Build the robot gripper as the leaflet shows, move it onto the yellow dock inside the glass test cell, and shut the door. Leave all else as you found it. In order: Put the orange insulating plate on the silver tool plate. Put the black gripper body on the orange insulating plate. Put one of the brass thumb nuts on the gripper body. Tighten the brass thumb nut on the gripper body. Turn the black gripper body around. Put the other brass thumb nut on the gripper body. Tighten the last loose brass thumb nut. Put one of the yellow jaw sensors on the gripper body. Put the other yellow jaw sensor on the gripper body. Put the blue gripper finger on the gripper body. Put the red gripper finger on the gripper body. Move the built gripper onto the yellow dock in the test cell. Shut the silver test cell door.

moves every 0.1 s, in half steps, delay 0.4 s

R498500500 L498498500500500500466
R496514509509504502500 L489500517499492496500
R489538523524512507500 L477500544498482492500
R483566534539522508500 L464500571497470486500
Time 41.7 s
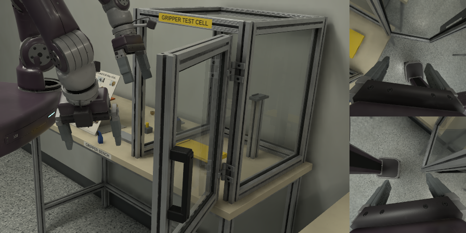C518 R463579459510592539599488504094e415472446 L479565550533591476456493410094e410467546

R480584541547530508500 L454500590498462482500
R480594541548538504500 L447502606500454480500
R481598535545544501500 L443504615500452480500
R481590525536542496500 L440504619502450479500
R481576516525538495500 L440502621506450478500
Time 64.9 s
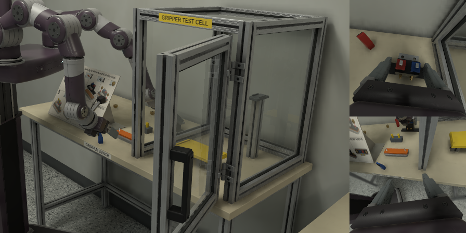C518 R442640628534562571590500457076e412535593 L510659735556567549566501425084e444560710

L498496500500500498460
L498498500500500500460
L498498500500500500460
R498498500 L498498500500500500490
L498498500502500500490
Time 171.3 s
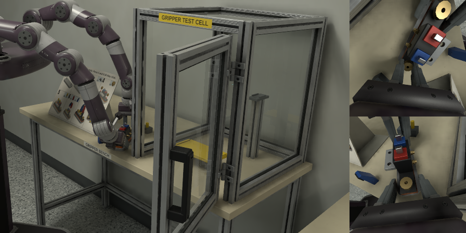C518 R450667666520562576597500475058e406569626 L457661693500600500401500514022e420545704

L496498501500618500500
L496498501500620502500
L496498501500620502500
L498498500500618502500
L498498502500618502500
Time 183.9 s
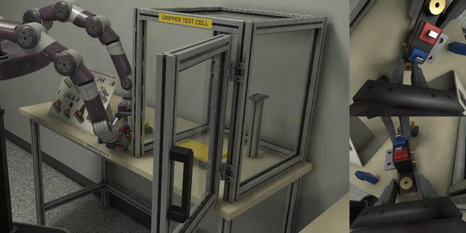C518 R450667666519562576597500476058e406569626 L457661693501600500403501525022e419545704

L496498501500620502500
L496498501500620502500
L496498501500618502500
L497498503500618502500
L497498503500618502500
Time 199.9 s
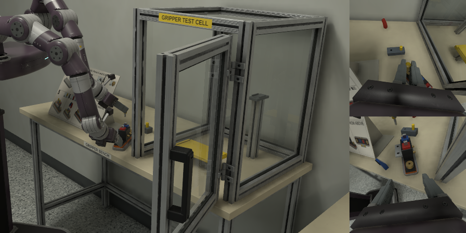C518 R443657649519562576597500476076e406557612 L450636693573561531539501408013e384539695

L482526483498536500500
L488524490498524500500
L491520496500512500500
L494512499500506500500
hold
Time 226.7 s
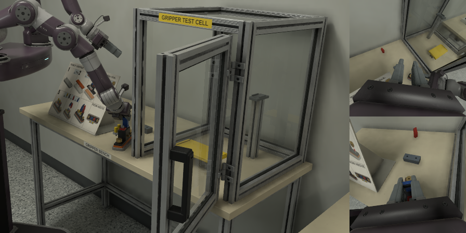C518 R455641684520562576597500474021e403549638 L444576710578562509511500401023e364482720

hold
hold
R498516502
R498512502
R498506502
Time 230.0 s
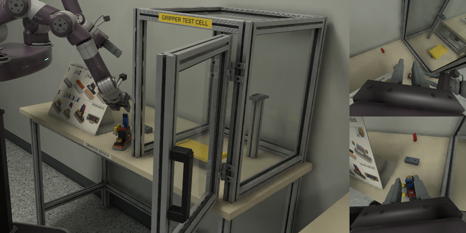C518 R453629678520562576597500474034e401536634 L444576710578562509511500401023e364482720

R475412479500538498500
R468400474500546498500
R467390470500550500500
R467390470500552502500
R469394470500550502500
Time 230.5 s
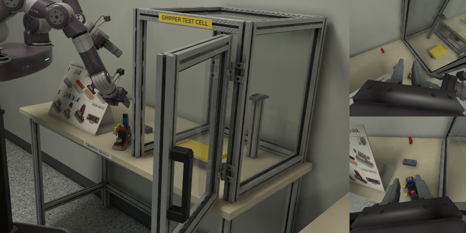C518 R451618676533562571591500458042e395524634 L444576710578562509511500401023e364482720

R469402472500546500500
R473416477498538500500e418428509 Le498500500
R478434482500530500500e442440508 Le496500501
R487462488500518502500e468466505
Re488488503
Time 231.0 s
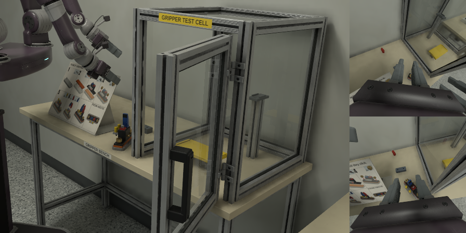C518 R443591668561561550563500423042e369498636 L444576710578562509511500401023e364482720

hold
hold
hold
B502499505
B505498513
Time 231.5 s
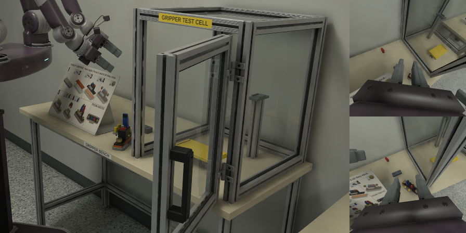C518 R440582665567562541552500414042e361490637 L444576710578562509511500401023e364482720

B508497523
B512496533
B516495543
B519494551
B522493559
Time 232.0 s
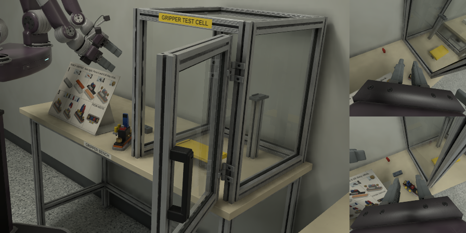C518 R442582668566562543555500416042e364490637 L444576713578562511514500401023e364482720

B525492565
B527491571
B529491576
B530491580
B531491583
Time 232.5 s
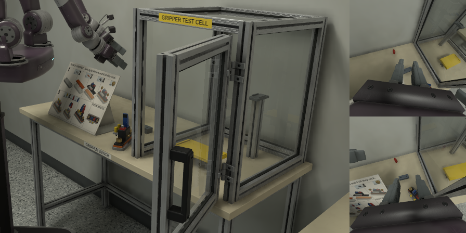C518 R452582686556562555570500428042e382490641 L446576731574562526533500405023e366482723

B532490586
B533490586
B532490584
B531491583
B530491579
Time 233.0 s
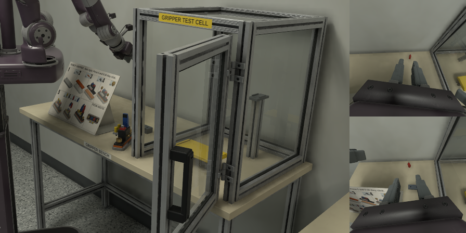C518 R462582717538562569587500451042e407490653 L443576757564562546558500419023e369482727

B529491575
R496498499 B526492569
B523493562
B521493555
B518494547
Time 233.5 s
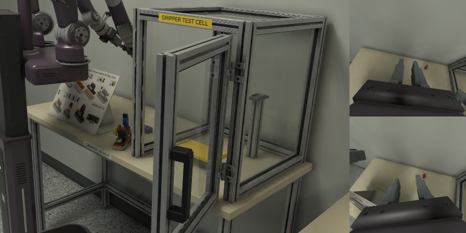C518 R462582749517562577598500479042e427490672 L432576782548562563579500439023e370482731

B514495538
B510496529
B507498519
B504499509
hold
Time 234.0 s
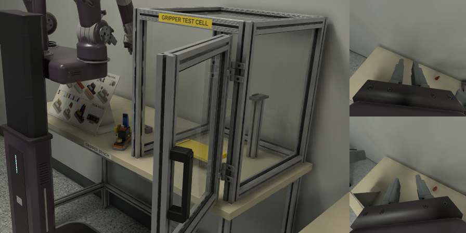C518 R457582769502562579600500497042e437490687 L422576796535562570589500455023e369482734

hold
hold
R514520497500496500500e519510521
R528542498500494500500e537522537
R542562497500492500500e553540546
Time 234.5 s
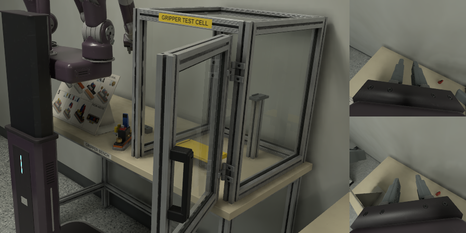C518 R455582772499562579600500501042e439490690 L419576799532562572591500459023e370482735

R551574497500490500500e561554544
R556582496500488500500e568570539 Le498500498
R558586494502488500500
R560588493502488500500
R560590493502488500500
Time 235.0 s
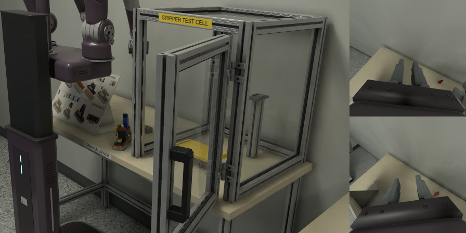C518 R463594772494562578600500507042e449497698 L419576799533562572591500458023e370482735

R562590495500488498500
R562590495500488498500
R560588495500488498500
R560588493502488500500
R558586494502488498500
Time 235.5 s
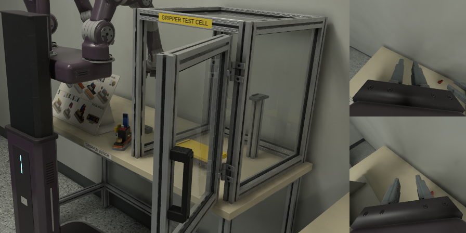C518 R479618771485562577598501519042e468519706 L419576799533562572591500458023e370482735

R554578495500490498500
R548568496500492498500
R536552496500494498500
R520530498
hold
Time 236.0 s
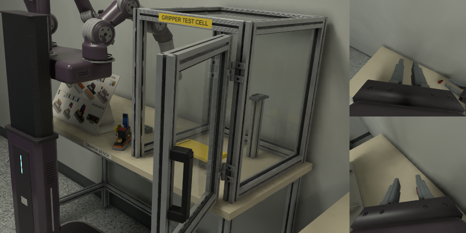C518 R494640770476561575595501530042e483544706 L419576799533562572591500458023e369482735

hold
hold
hold
R500498500
R500498502
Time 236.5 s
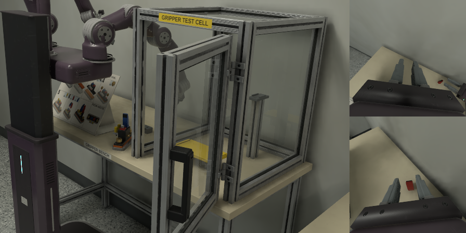C518 R499648769474562574594500533042e486553705 L419576799532562572591500458023e370482735

hold
hold
hold
R498514498500502500500
R498530498500504500500
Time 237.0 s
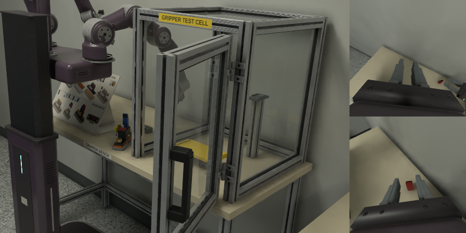C518 R499648770474562574594500533042e485553706 L419576799532562572591500458023e370482735

R498542500500504500500
R497548503502504500500
R495546507
R496540509
R496528509500502498500
R495520505
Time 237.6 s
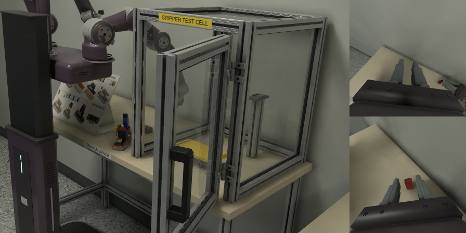C518 R499656770475561575595500531042e485561706 L419576799532562572591500458023e370482735

R498508502
hold
hold
R498498498500500500460
R498498498500500500460
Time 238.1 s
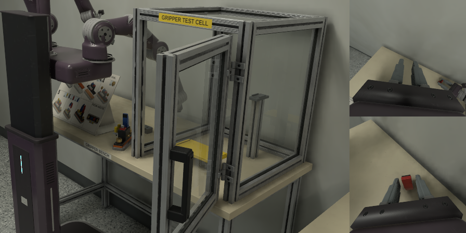C518 R498664772477561575595500530042e483569706 L419576799532562572591500458023e370482735

R498498498500500500476
hold
hold
hold
hold
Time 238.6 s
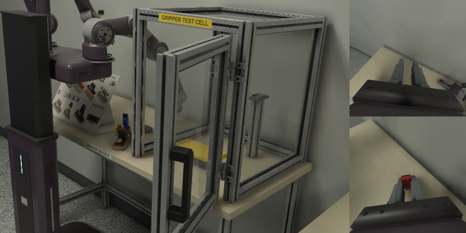C518 R499664772477561575595500530021e483569706 L419576799532562572591500458023e370482735

R498482498500502500500
R497464495500504500500
R496442489500508500500
R493426477500514500500
R490410465500522500500
R486398456500530502500
R483394450500534502500e472380475 Le500500500
R482394447500536500500
R485400448500534500500
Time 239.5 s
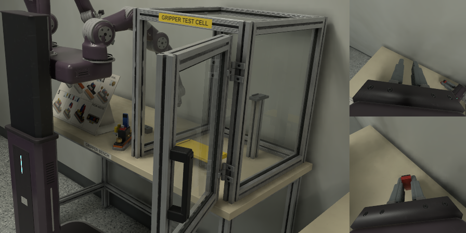C518 R498651769484562577598499521021e482550705 L419576799532562572591500459023e370482735

R485408450500532502500
R489418457500530502500
R490434465500524500500
R494462481500514500500
hold
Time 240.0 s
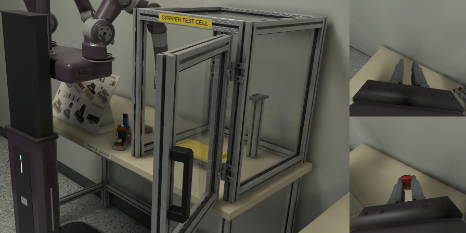C518 R495625755508561579599500490021e472521696 L419576799532562572591500459023e370482735

hold
R500498500
hold
B495500501
B485500501
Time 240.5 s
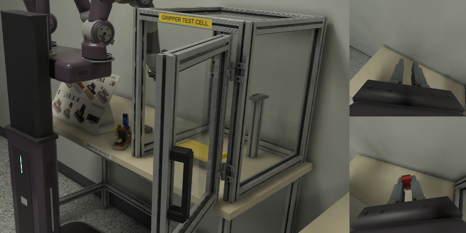C518 R493613750519561577597500476021e466512693 L419576799532562572591500459023e370482735

B472501500
B461501500
B452501500
B445501500
B438501500
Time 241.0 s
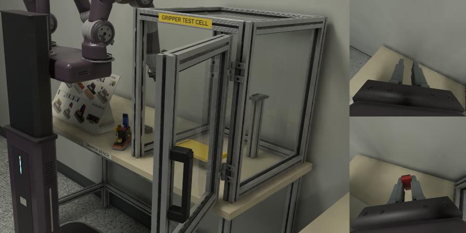C518 R491614748519562576597500476021e462511688 L417576797532562571591501459023e365482730

B433501501
B430501501
B430501500
B431501500
B436501500
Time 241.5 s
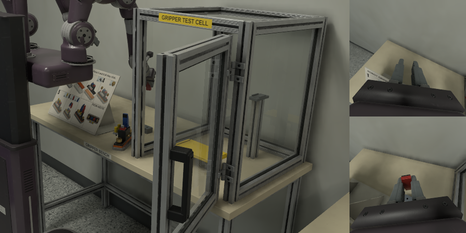C518 R473613726519561577597500476021e443512666 L398576775532562572591500459023e347482708

B441501500
B448501500
B457501501
B468501501
R503502503 B479501500
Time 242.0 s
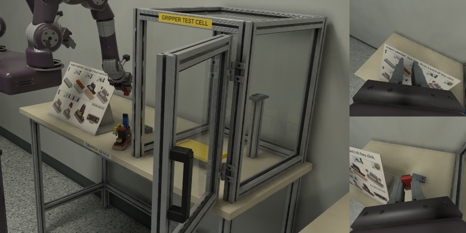C518 R449613699519561577597500476021e421512640 L375575747532562572591500459023e325482682

B490500500
hold
hold
hold
hold
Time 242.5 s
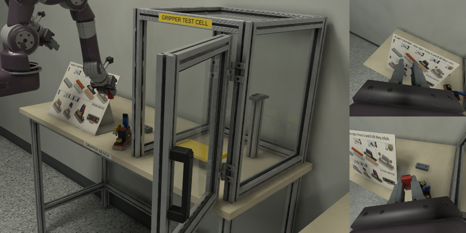C518 R438613685519561577597500476021e411512629 L363575734532561572591500459023e315482671

hold
hold
hold
hold
R514498491
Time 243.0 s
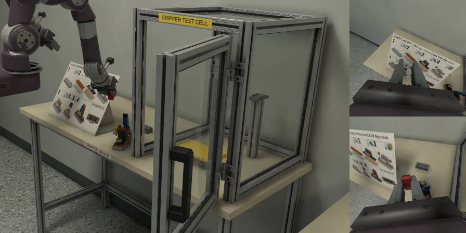C518 R438614686519561577597500476021e411512629 L364576735532562572591500459023e315482671

R528498480
R536512470500502500500
R540530467
R539554465
R536570466500502498500
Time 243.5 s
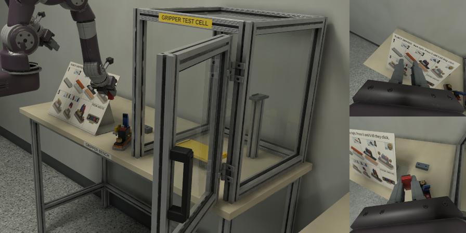C518 R440613685519561577597500476021e413512627 L364576735532562572591500459023e315482671

R525574472
R516568478
R507552484
R502536489
R499518494
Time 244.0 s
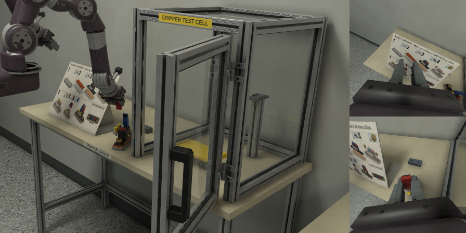C518 R450626676519561577597500475021e424525624 L364576735532562572591500459023e315482671

hold
hold
hold
hold
hold
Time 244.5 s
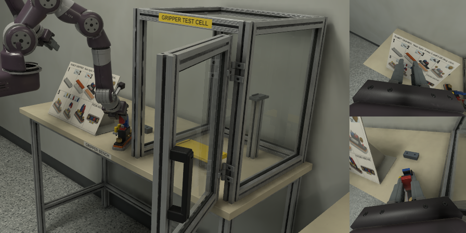C518 R452637674520561576597500475021e426534623 L364576735532562572591500459023e315482671

R498498498
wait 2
R499502506
R501506514
R501510514
R500508510502498500500
R499504504
R498500498500500500500
R497502497
